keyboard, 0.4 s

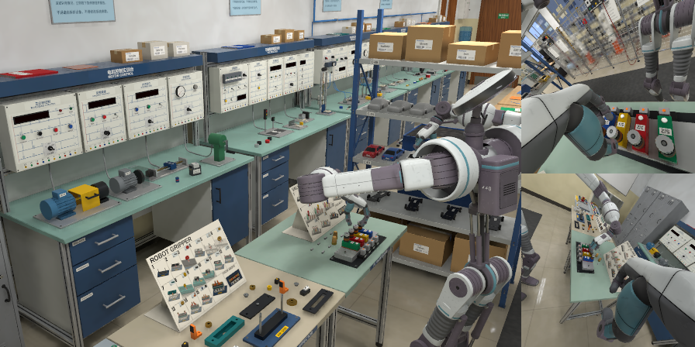R 882 785 2517, 0 100 0, -93 0 -36, 22, tips 24 29 133, 25 88 135, 9 54 92. L 472 1044 2197, 0 100 0, -100 0 -5, 40, tips 21 -28 153, 34 -88 154, 9 -88 154. Base. Camera 1169, 0 34 94, 100 0 0

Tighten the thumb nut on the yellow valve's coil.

L> a1 f10
